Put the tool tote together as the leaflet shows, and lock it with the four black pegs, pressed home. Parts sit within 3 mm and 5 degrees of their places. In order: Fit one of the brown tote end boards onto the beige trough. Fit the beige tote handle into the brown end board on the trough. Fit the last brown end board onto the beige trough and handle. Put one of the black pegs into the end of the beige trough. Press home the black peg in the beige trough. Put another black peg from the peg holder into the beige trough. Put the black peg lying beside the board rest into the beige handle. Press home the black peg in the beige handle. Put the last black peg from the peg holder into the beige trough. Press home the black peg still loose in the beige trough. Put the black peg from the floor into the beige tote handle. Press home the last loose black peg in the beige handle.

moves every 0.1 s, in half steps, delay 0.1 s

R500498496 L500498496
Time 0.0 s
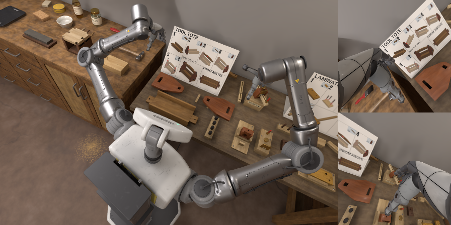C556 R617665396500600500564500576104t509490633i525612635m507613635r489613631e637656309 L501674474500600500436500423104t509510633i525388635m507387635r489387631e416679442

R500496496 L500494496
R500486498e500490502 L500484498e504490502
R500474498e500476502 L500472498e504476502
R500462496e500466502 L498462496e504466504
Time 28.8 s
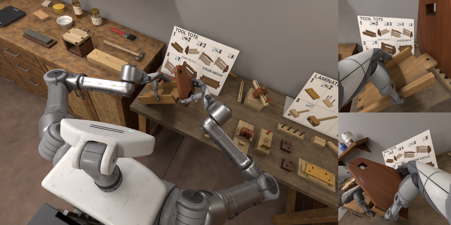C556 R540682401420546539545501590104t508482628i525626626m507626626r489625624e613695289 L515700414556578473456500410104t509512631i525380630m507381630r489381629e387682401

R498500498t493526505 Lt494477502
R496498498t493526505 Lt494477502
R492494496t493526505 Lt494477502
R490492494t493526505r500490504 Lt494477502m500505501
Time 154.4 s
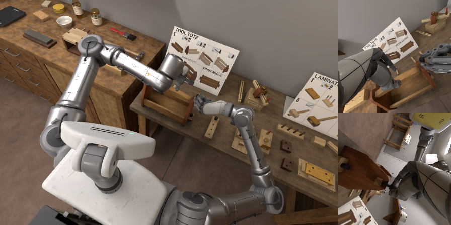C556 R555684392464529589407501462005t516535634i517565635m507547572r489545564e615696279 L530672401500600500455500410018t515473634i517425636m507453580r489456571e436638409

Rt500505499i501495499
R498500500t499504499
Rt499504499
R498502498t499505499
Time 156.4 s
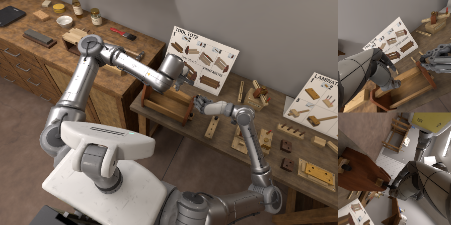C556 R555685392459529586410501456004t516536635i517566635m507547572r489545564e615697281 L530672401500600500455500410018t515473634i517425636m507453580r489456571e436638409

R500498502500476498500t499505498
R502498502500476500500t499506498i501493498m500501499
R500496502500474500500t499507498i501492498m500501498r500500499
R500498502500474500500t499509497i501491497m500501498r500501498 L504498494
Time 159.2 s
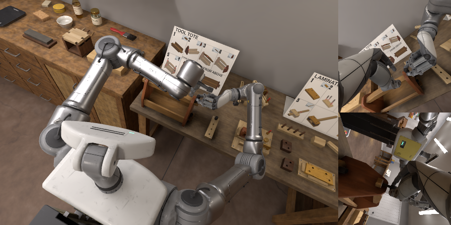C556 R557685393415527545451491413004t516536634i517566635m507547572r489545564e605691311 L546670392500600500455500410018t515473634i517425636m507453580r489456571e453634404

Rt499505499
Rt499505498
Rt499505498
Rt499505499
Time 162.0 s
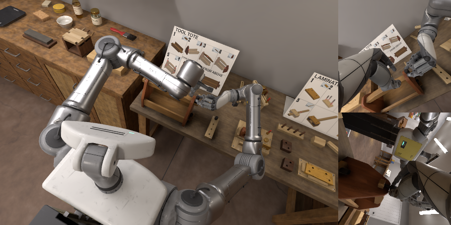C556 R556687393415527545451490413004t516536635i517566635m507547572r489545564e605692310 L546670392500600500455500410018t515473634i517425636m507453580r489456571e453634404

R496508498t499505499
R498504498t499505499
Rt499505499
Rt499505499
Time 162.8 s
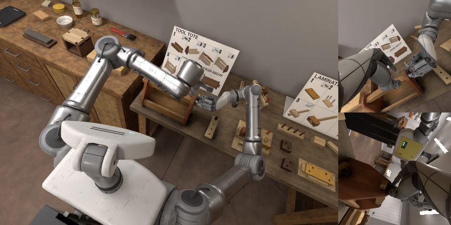C556 R556689393415527545451490413005t516535634i517565635m507547572r489545564e605692310 L546670392500600500455500410018t515473634i517425636m507453580r489456571e453634404

Rt500499500i500501500
hold
Rt500499500i500501500
Rt500499500i500502500
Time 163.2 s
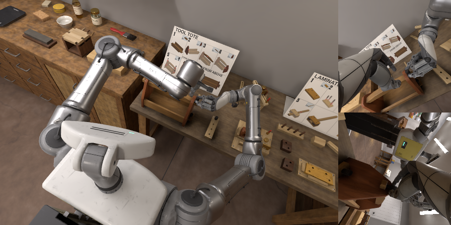C556 R556689393415527545451490413007t516534634i517567635m507547572r489545564e605692310 L546670392500600500455500410018t515473634i517425636m507453580r489456571e453634404

Rt499495500i499505500
Rt499493500i499507500m500500502r500499504
Rm499501504r500499505
Rm499501504r500499505
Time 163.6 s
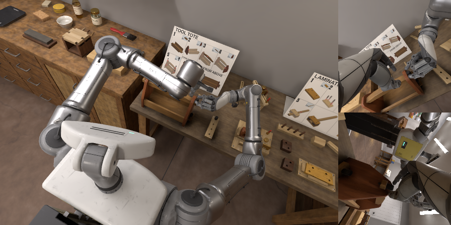C556 R556689393415527545451490413014t515529634i516572635m507547573r489545565e605692310 L546670392500600500455500410018t515473634i517425636m507453580r489456571e453634404

Rm500501504r500499503
Rr500499502
Rm500500502
Rm500500502r500500501
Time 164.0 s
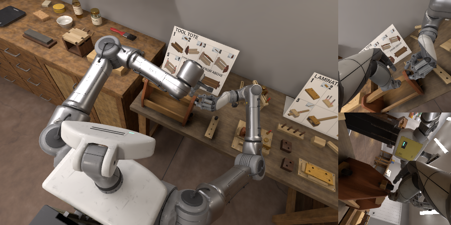C556 R556689393415527545451490413018t515527634i516575635m507548577r489544570e605692310 L546670392500600500455500410018t515473634i517425636m507453580r489456571e453634404

hold
Rm500499501
R502498496
R510498490
R524498484
R536498477500502500500 L498498498
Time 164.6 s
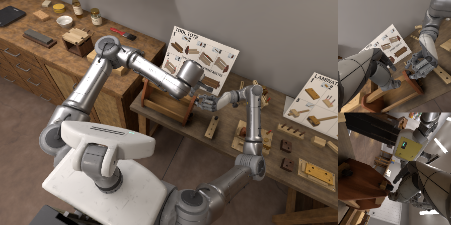C556 R558689392415527545451490413018t515527634i516575635m507547580r489543571e605692309 L546670392500600500455500410018t515473634i517425636m507453580r489456571e453634404

R545496465500510500500
R553490451500520500500e535500427
R555486443500528500500
R551486441500532500500
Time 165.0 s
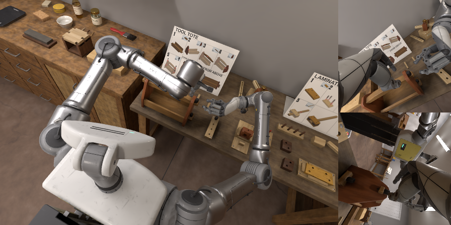C556 R568688385419527552444490418018t515527634i516574635m507547580r489543571e611692298 L547670392500600500455500410018t515473634i517425636m507453580r489456571e454634404

R545488441500534500500 L502502496
R543486445500536500500e524494390 L514512492
R543486445502534502500e518488392 L518518488
R545486443502534502500e508494396 L514514488
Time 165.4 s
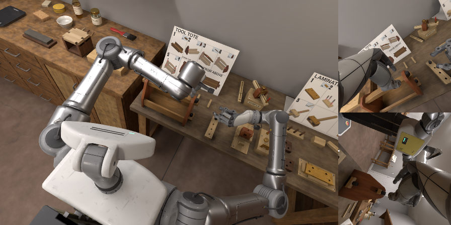C556 R580685374436528571424491436018t515527634i516574635m507547580r489543571e618692273 L548671391500600500455500410018t515473634i517425636m507453580r489456571e455635404

R543486445500534500500e496510404 L508510492
R541484447500534500500e490512408 L506510494
R541486449500534500500e490496408 L504512496
R541488449500534500500e488486406 L502512496
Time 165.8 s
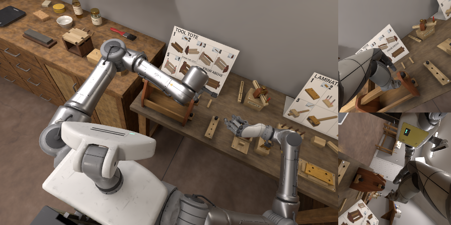C556 R591682362457528586410491458018t515527634i516574635m507547580r489543571e618692250 L552674389500600500455500410018t515473634i517425636m507453580r489456571e458637403

R535488455502530500500e488484420 L500512496
R527490465502522500500e487490440 L498514498
R516492478500514500500e491496466 L498510500
R506496492e496498488 L498504500
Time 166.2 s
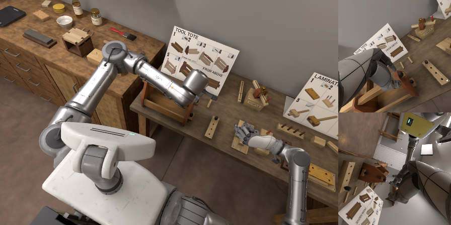C556 R601680353478527594403491479018t515527634i516574635m507547580r489543571e615688232 L552678388500600500455500410018t515473634i517425636m507453580r489456571e459638403

R498498498
hold
hold
hold
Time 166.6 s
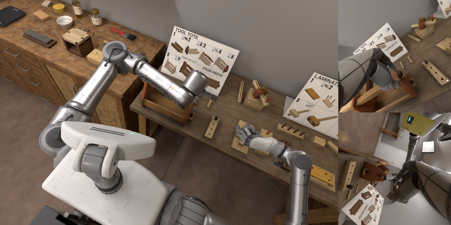C556 R602680352480528594402491482018t515527634i516574635m507547580r489543571e615687230 L553678388500600500455500410018t515473634i517425636m507453580r489456571e459639403

hold
hold
L496498500
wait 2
L496498498
hold
L494508498
L494516498
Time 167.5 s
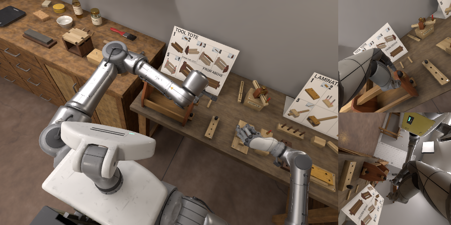C556 R602680352480528594402491482018t515527634i516574635m507547580r489543571e615687230 L552678388500600500455500410018t515473634i517425636m507453580r489456571e459639403

L496518500
L496516500
L496514498
L498512498
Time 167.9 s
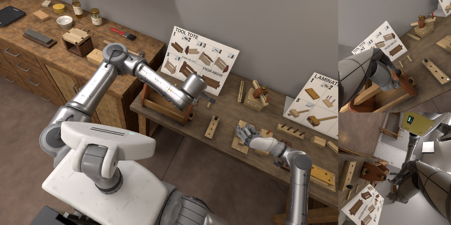C556 R602680352480528594402491482018t515527634i516574635m507547580r489543571e615687230 L552683388500600500455500410018t515473634i517425636m507453580r489456571e459641404

L498510500
L496508500
L496508498
L496510498
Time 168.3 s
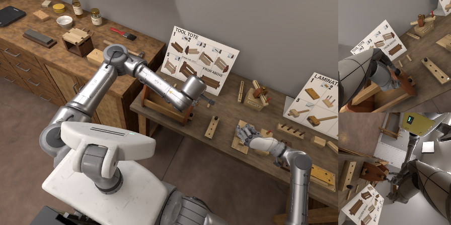C556 R602680352480528594402491482018t515527634i516574635m507547580r489543571e615687230 L552685388500600500455500410018t515473634i517425636m507453580r489456571e459643404

L496514498i499500500
L496516500
L496518500
L496520500
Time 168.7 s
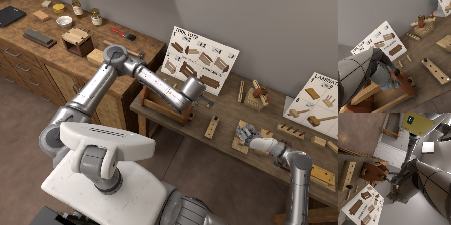C556 R602680351480527594402491482018t515527634i516574635m507547580r489543571e615687230 L552685388501600501455502411018t515473634i516426635m507453580r489456571e459644404

hold
hold
L496506498
L496492498
L500474500496496500500
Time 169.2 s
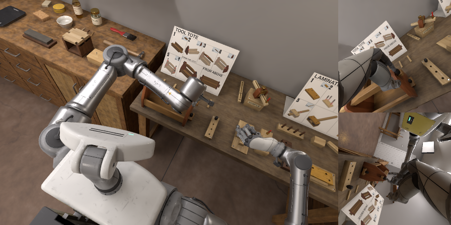C556 R602680351480528594402491482018t515527634i516574635m507547580r489543571e615687230 L552685388501600502455502411018t515473634i516425635m507453580r489456571e459644404

L508460500496494496500
L526470499498488488500
L544488501498480482500
L554498503496476478500e540512483
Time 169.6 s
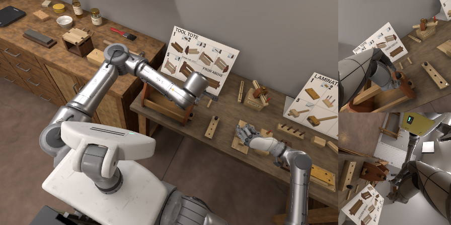C556 R602680352480528594402491482018t515527634i516574635m507547580r489543571e615687230 L555679388505600499460501408018t515473634i516425636m507453580r489456571e461642403

L556502503496476476500
L554502503498476476500
L552504503498476476500
L552504501498476476500
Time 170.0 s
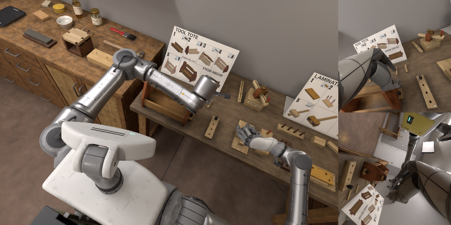C556 R602680352480528594402491482018t515527634i516574635m507547580r489543571e615687230 L567680389519598499476504403018t515473634i516425636m507453580r489456571e470645399

L554508501499476474500
L552524501499476474500
L544542501498476476500e536542477
L532566501498478480500e526550481
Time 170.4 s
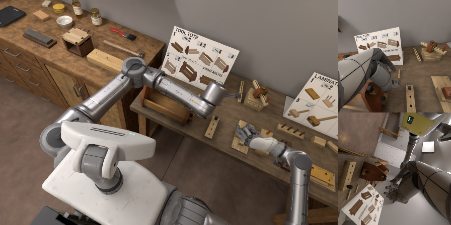C556 R602680352480528594402491482018t515527634i516574635m507547580r489543571e615687230 L582682390538592502497504400018t515473634i516425636m507453580r489456571e479651394

Re500504502 L518586500498482482500e516564486
L512594500500486484500e510572486
L506590498500488486500e506564486
L502584498498490490500e504560486
